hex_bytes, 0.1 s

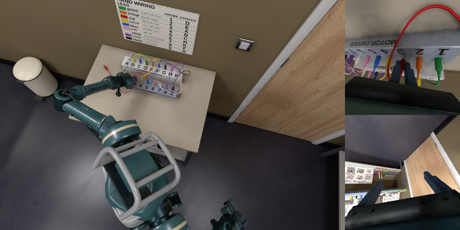R 379 1245 -45, 63 71 33, -47 0 88, 110. L -207 1273 728, 46 71 54, -77 0 64, 12. Base. Camera 1344, 3 93 35, 100 -3 0

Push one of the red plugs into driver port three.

80080080080080080000080B800813800800800FFB800800800
